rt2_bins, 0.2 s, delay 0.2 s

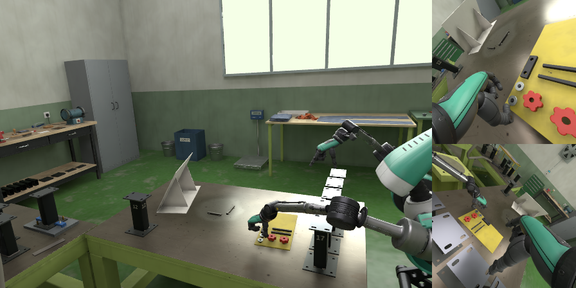R 517 -210 348, 10 4 -99, 93 34 11, 72, tips 15 -12 123, 15 106 124, 6 43 74, -10 40 66, -21 39 60. L 775 28 49, 3 -2 -100, -86 50 -3, 22, tips 17 -22 106, 17 -73 107, 6 -44 74, -10 -40 66, -21 -39 60. Base. Camera 383 1222 836, 43 -87 -25, -90 -43 -6

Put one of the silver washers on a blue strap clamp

0 128 128 128 128 128 128 65 128 128 128 128 128 128 128 128 128 128 128 128 128 128 128 129 128 116 128 128 128 198 128 128 128 128 128 128 128 128 128 128 128 128 128 128 128 128 128 128
